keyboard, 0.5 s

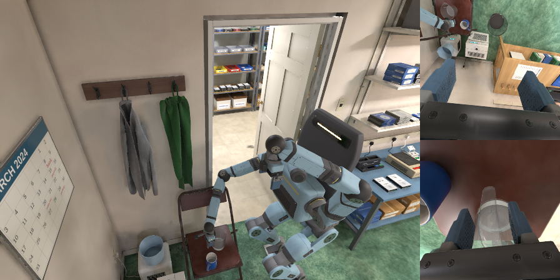R -10 1576 1013, 0 100 0, -45 0 90, 52. L 253 656 716, 0 100 0, 26 0 -96, 94. Camera 2139, 0 54 84, 100 0 0

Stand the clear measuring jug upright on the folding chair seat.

R> a1 r49
